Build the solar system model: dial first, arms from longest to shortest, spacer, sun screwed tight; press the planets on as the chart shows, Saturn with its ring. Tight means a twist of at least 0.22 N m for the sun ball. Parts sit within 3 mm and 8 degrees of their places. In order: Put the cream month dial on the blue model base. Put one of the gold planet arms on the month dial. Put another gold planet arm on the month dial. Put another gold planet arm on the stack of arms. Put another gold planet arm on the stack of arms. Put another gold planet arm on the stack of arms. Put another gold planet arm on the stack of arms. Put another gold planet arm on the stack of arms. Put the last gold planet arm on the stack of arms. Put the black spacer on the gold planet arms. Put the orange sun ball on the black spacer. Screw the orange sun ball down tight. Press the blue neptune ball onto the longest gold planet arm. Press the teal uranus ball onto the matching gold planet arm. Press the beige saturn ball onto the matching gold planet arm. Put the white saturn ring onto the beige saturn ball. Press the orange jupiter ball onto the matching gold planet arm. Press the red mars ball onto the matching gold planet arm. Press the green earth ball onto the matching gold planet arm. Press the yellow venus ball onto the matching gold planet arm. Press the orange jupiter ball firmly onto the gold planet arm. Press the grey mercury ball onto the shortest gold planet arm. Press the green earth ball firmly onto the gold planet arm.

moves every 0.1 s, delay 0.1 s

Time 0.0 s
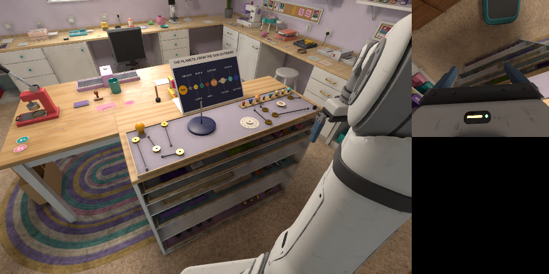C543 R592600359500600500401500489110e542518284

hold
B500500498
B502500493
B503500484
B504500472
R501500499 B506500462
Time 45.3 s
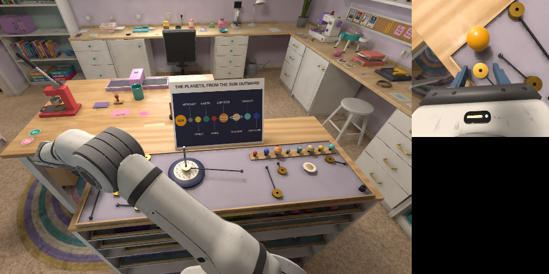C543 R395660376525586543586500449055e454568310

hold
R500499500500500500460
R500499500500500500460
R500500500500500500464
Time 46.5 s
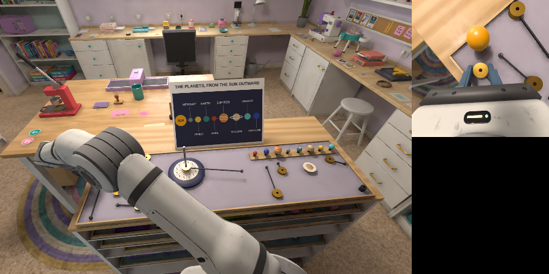C543 R395659376525587543586500450035e454567310

R501477500
R505473500500501499500
R511470499500502500500
R523471498500504500500
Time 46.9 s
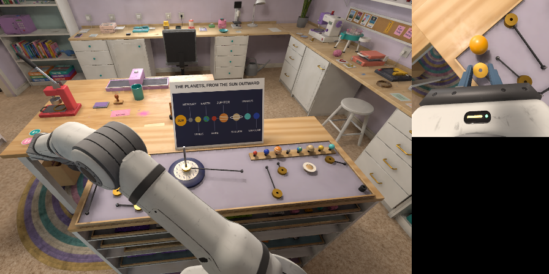C543 R396650376525586543586500449035e456563309

R534473498500506500500
R540476497499507500500
R543478496499508499500
R545479496500508499500
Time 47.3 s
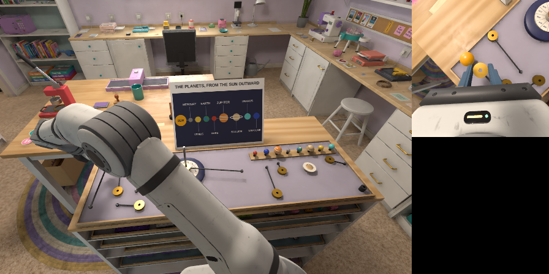C543 R409638375528587541582501443035e466550307

R545479498500508500500
R545479500500508500500
R544481501500508499500
R544481502500508499500
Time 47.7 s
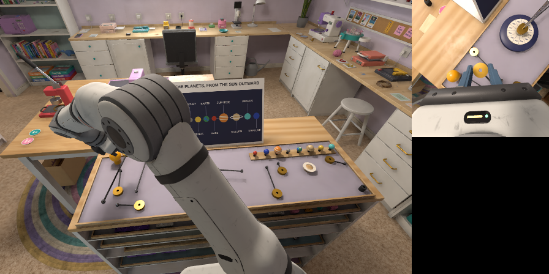C543 R429629375533587537575501433035e478538304

R544480501500508499500
R545480500500508500500
R544482499500508500500
R542486499500506500500
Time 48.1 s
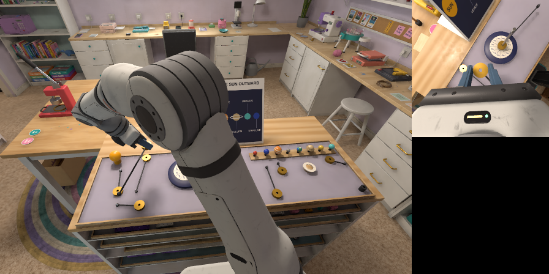C543 R448621375537587533566500425035e491530301

R539490499500505499500
R536495498
R532500498499502500500
R530502499
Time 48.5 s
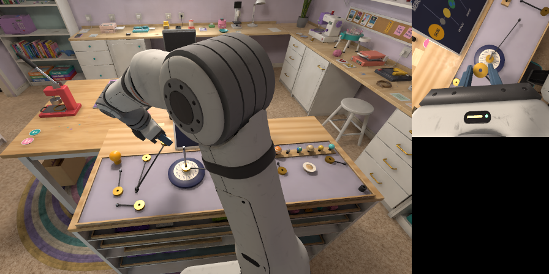C543 R466617374540586531561500420035e501525297

R526503501
R520504500
R513505500
R508505499
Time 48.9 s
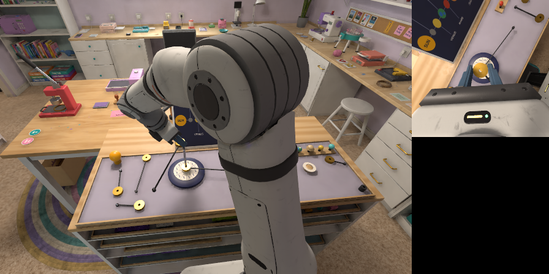C543 R477618374540587529560500420035e507522295

R504504500
R502502500
hold
R500500499
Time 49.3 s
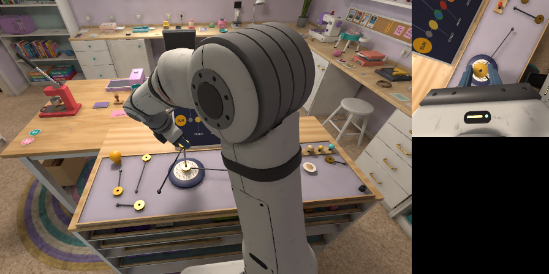C543 R479620374540587529560500420035e508522295

hold
hold
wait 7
R499499501
hold
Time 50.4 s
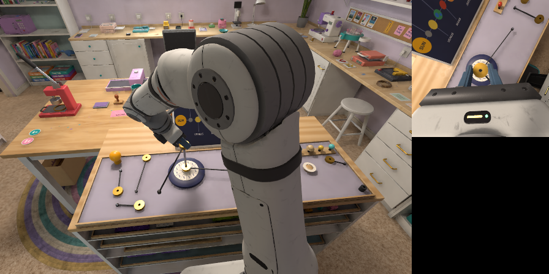C543 R479620374540587529560500420035e507522295

hold
hold
R500501499
R500502499
R500504499
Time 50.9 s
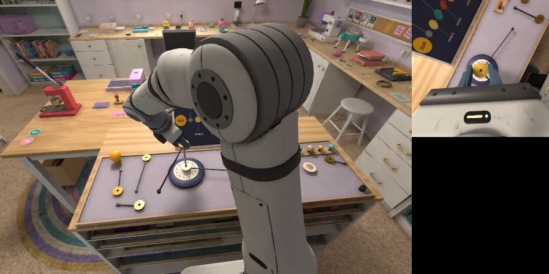C543 R479620374540587529560500420035e507522295

R500506500
R500507500
R500508500
R500507500
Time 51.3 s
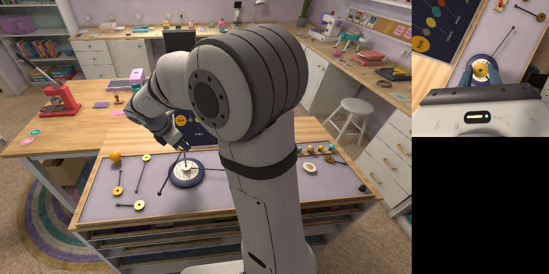C543 R479623374540587529560500420035e507523296

R500506500
R500504500
R500503500
hold
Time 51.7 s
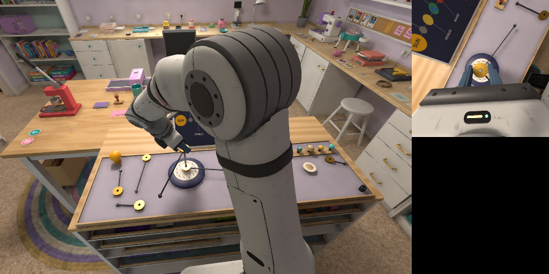C543 R479626374540587529560500420035e506523297

hold
hold
R500503499
R500508499
R500513499
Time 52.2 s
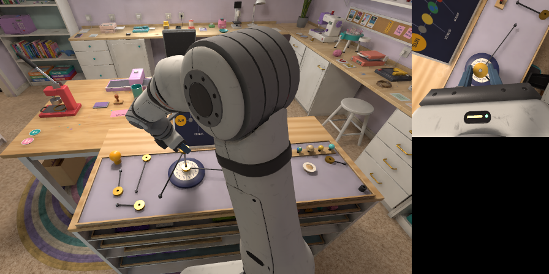C543 R479627374540587529560500420035e505524298

R499516498
R499518499
R500520499
R500521500500500500500
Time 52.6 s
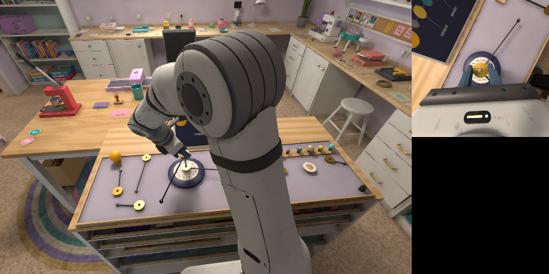C543 R479633374540587530560500420035e503525300

R500521500
R499520500
R499519499
R499515499
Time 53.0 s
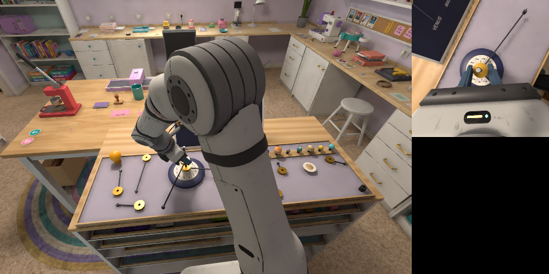C543 R479643374540587530560500420035e499528305

R499511499
R499506499
R499503499
R499502499
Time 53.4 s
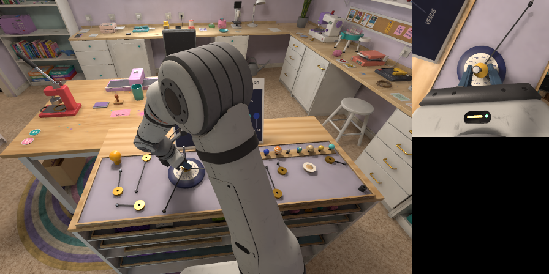C543 R479648374540586530560500420035e497530307

hold
hold
hold
R499499499500500500514
R499499499500500500511
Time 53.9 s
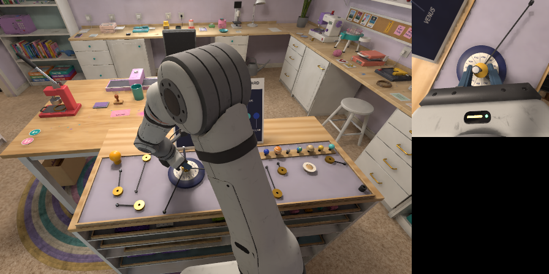C543 R479649374540586530560500420035e497530307

hold
hold
hold
hold
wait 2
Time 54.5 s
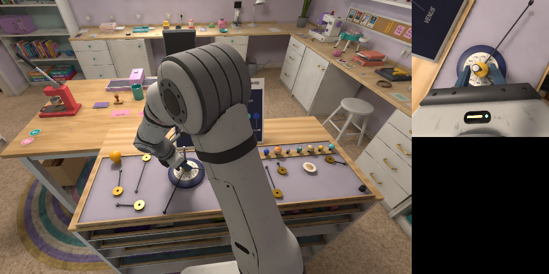C543 R479649374540586530560500420046e497530307

R499491499
R498482499
R498473498
R498467498
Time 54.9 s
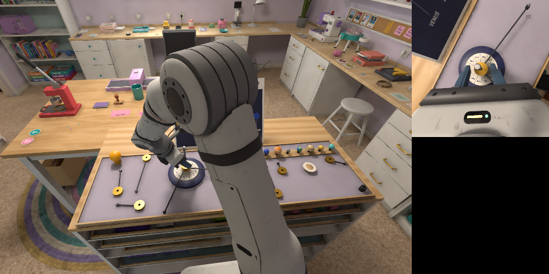C543 R478643374540586530560500420046e498529305

R497462498
R497460498
R496459498500502500500
R495461499500505500500
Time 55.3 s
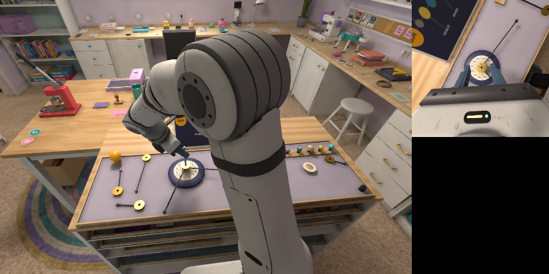C543 R477627373540586530560500420046e504524298

R491474500499510500500
R488489502499515500500
R487499505500517499500
R488502505500518499500
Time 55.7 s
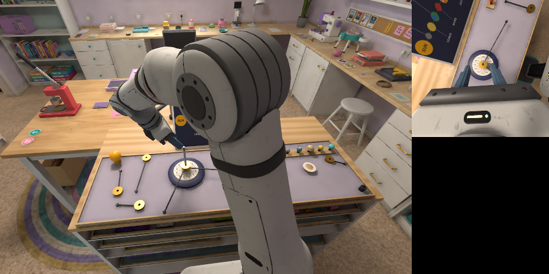C543 R473617373544587522545500411046e503524297

R488503503500518500500
R488503504500517500500
R488503505500517500500
R488504505500517500500
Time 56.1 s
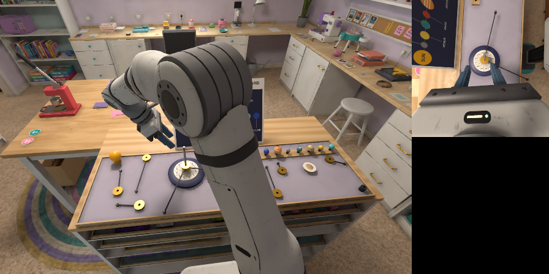C543 R467618375549587510520500402046e496529305

R489504505500517500500
R489503504500517500500
R488502504500517500500
R488502504500517500500
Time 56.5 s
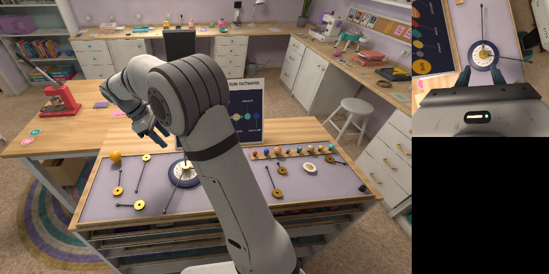C543 R462620377550587497493500400046e491536313

R488503504500517500500
R488503504500517500500
R487502504500517500500
R487503505500517500500
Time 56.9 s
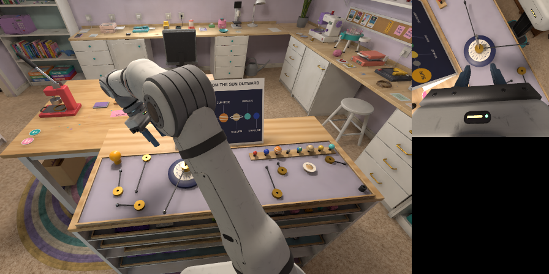C543 R456621379548586484468500405046e486542319

R487504505500517500500
R488505505500517500500
R488506505501517500500
R487507505501517500500
